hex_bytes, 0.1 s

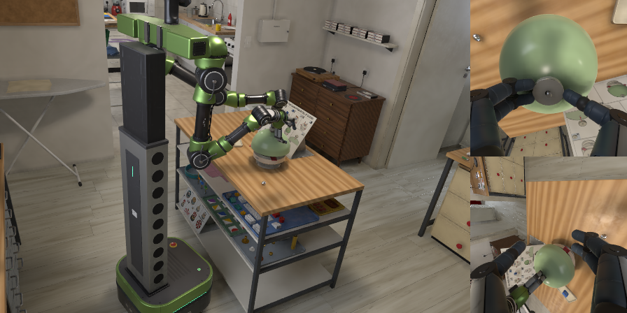R 337 764 1733, 54 78 32, -58 62 -53, 72, tips 0 -45 146, 12 44 147, -12 44 147. L 297 874 2018, 0 100 0, -5 0 100, 38, tips 0 28 129, 12 -27 131, -12 -27 130. Base. Camera 1093, 4 47 88, 100 -9 0

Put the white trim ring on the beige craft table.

8008008008008008006DA8008008008008008008008008008017FF7AC800800800D1C800800800800800800800800800800800800
